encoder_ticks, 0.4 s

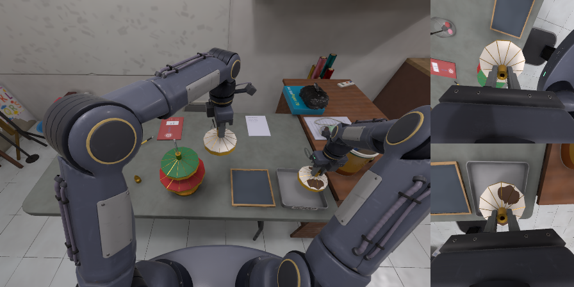R joints 15 29 -19 94 -11 49 -24, 432 -439 175, 0 0 -100, 0 -100 0, 21. L joints -41 40 -8 66 -11 86 135, 475 -33 386, 0 0 -100, -99 -15 0, 20. Torso joints 530. Base. Camera 52 -4 802, 66 -2 -75, -3 -100 0
2216,2376,1833,3117,1922,2603,1774,21,1576,2504,1956,2801,1921,3021,3587,20,530,0,0,2048

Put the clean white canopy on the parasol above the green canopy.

2217,2376,1833,3117,1922,2603,1774,0,1655,2409,1930,2854,1904,3035,3476,0,530,0,0,2048
